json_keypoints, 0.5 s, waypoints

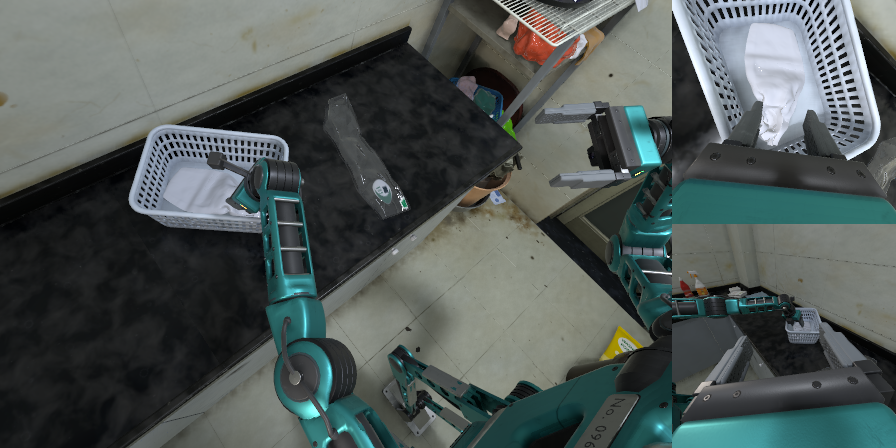R 373 -259 400, 58 79 -19, 81 -56 17, 94. L 724 79 104, 54 6 -84, 38 -91 18, 58. Camera 356 242 756, 26 -38 -89, -62 -77 15
{"right": {"points": [302.9, -353.3, 423.2, 326.6, -226.8, 390.6, 419.1, -290.5, 409.6]}, "left": {"points": [658.8, 71.3, 204.4, 738.5, 43.4, 110.7, 708.9, 114.0, 96.8]}}

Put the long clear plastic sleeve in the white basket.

{"right": {"points": [303.4, -351.8, 421.2, 328.4, -225.7, 387.9, 420.3, -290.6, 406.5]}, "left": {"points": [605.6, 85.6, 319.7, 684.9, 57.3, 225.7, 655.9, 128.3, 212.2]}}
